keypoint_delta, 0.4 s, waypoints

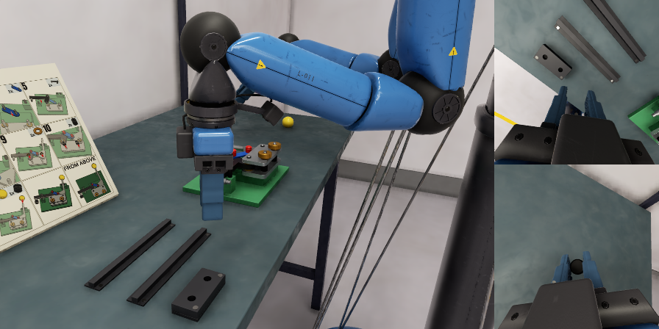R -16 259 1223, -61 73 32, -3 -42 91, 22. L -45 264 499, -1 100 0, -17 0 99, 32. Base. Camera 379, 1 37 93, 100 -3 0

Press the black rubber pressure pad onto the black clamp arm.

R500494497500491523500509481 L499499500501500500502500500 B500500500
